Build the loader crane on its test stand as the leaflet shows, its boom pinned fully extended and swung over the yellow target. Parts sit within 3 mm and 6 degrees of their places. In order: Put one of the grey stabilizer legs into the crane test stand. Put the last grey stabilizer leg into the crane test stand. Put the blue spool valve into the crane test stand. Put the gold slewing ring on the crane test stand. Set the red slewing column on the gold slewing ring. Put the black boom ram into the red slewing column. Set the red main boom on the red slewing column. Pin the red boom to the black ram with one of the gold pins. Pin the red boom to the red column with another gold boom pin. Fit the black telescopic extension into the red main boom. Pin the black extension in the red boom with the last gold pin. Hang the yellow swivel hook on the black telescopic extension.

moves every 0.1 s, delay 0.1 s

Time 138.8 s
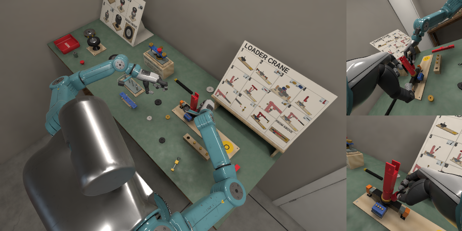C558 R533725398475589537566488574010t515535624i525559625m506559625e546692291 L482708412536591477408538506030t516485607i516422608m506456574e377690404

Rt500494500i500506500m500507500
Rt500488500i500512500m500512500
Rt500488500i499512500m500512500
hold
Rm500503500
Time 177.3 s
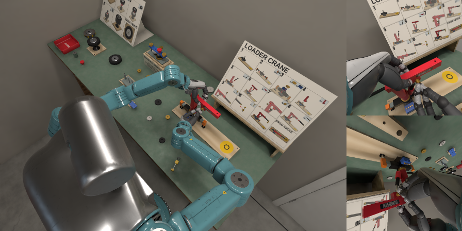C558 R531715390574501568451569553000t517549622i526549625m506546623e550679293 L533709400525592469425498434015t516469624i524438626m506438626e438699399

R495500496t501511495i495495498m499496498 Lt500489497i499506498
R486500488t502519490i494491495m500492495 L499499502498500499500t501486496i499507498m499507497
R481501481500501502500t502516492i496491496m500494496 Lt501485496i499508498m499508497
R482501480500503506500t502501498i499501499m502503499 L499499502t501484495
R489502483501507510500t501483502i500513501m502515502 L499500501499500500500i499508497
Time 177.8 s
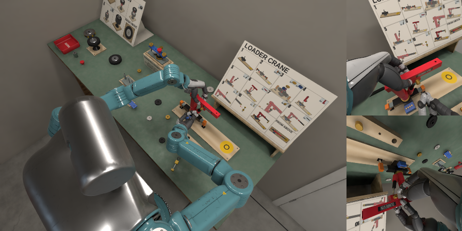C558 R525715384574502567450568553000t515550621i524549625m504546622e550680292 L532709400526591467425497434015t515469624i524439626m506439625e437699399

R496504488501510513500t500476503i500516501m501518503 L500500501t501486496i499507498m500507497
R501505492500511514500i501514501m501518504 Lt501488497i499506498m500506498
R503506494500511515500i500508500
R503505494501511515500m501504500 Lt500489497i499505498
R503505493501511516500 Lt500490497m500505498
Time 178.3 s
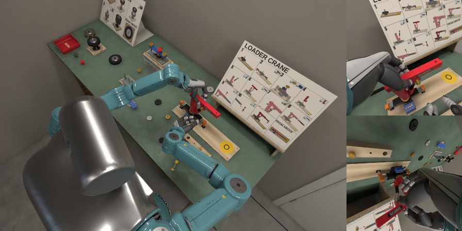C558 R524718378582521553445554563025t515527624i525567626m506567626e549685291 L532708401526591466425497434015t515469624i524439626m506439626e437699399

R503505493500511516500e501505496 Lt500491497m500504498
R503505493500511515500 Li500504499
R503505494500511515500 Lt501489497i500505499m500505498
R504505493501510515500 Lt501484495i499507498m500507497
R505505493501511515500 Lt501481494i498509497m499509496
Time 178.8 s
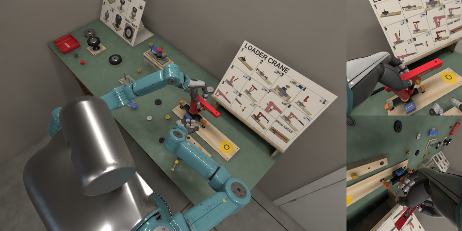C558 R526721374582544537445538575026t515526624i524567626m507567625e549689288 L532709401526591466425497434015t515470624i524439625m506439625e437699399

R504505493500511515500 Lt501482494i498508497
R504505493500511516500 Lt501483495m499508497
R504505493501511516500
R504505493501511515500 Lt502482495
R505505493500510515500
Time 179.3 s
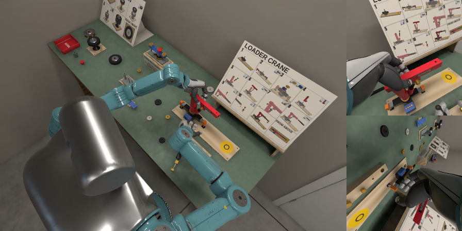C558 R527725369572566522453523585026t515526624i524567626m507567625e549693284 L532709401526591466425497434015t515469624i524439625m506439625e437699399

R505506493500510515500
R505506493500511515500 Lt501485495i499507498m500507497
R505506493500511515500 Lt501487496i499506498
R505505493501511516500 Lt501488497m500506498
R505505493501511516500 Lt501489497i499505499m500505498
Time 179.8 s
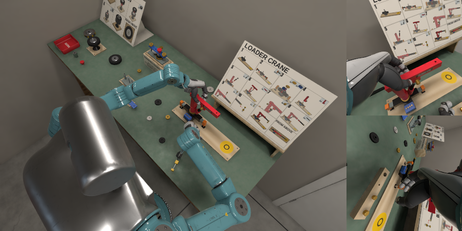C558 R529729365554583510465511593026t515526624i524567626m507567625e549697279 L532708401526591466425497434015t515469624i524439625m506439625e437699399

R506506492500511515500
R506506492500511515500 Lt501490497i500505499
R506507492501511515500 Lt500491497
R506506493501511515500 Lt500492498i500504499m500504499
R505507492500511515500 Lt500492498
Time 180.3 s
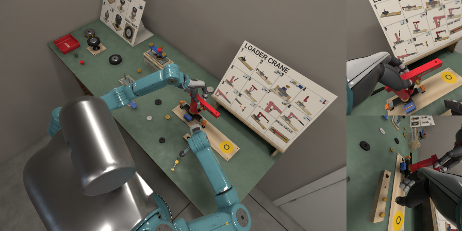C558 R531732361530595503483503599026t515526624i524567626m507567625e549701272 L532708401526591466425497434015t515470624i524439626m506439625e437699399

R506506492500511515500 Lt500491498
R506506492500510515500e501503485 Lm500504498
R505506493501509514500e501502486
R504505495501507511500 Lt500492498i499503499
R503504496500505507500 Lt500493498
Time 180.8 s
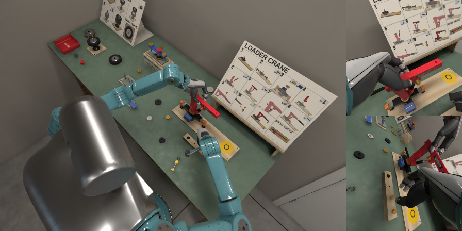C558 R533735357504600500501500600026t515526624i524567626m507567625e549703265 L532709401526591466425497434016t515470624i524439626m507439625e437699399

Lm499503499
Lt501492498
R500500500500500500500 Lt501490498i499504499m500504499
Lt501488497i499505498m500505498
Lm500506498
Lt501490497m500505498
R499501500 Lt501491497i500504499
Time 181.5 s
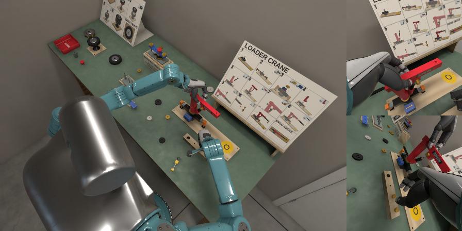C558 R533736356500600500504500600026t515526624i524567626m507567625e549704263 L532708401526591466425497434015t515469624i524439625m506439626e437699399

R499510500
R499519500 Lt501489497i499505499
R499522500 Lt501487496i499506498m499506497
R499519500 Lt501485496i499507498m499507497
R500515500 Lt501486496
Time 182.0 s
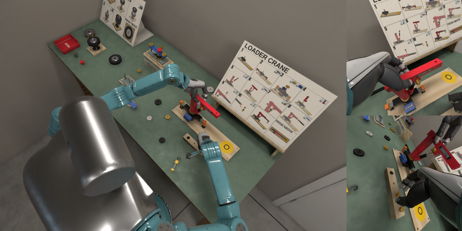C558 R533742356500600500504500600026t515526624i524567626m507567625e548706262 L532709401526591466425497434015t515469624i524439626m507439625e437699399

R500511500 Lt501485495
R500506500
Lt501486496
hold
Rt500503500i500496500m500497500
Rt500505500i500494500m500495500
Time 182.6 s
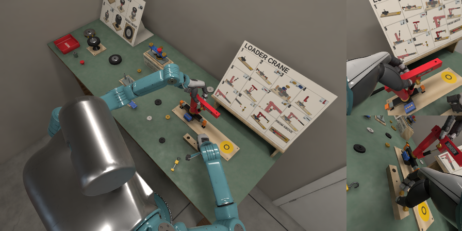C558 R533747356500600500504500600026t515526624i524567626m507567625e546708262 L532709401526591466425497434015t515469624i524439625m506439625e437699399

Rt500505500i500494500
Rt500504500i499494500m500495500
Rt500504500i499494500m500495500 Lt501487496i499506498m500506498
Rt500504500i500494500m500495500
Rt500504500i500494500m500495500
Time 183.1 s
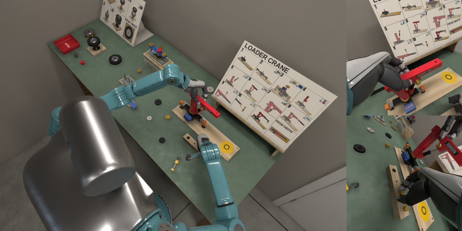C558 R533747356500600500504500600011t515533624i524558626m507560625e546708261 L532709401526591466425497434015t515469624i524439625m506439625e437699399

Rt500504500i500494500m500499500
R500501500t500504500i500495499
Rt500503499i499497499m500497499
Rt500505498i499498498m500495498
Rt500504498i499499499m500496498
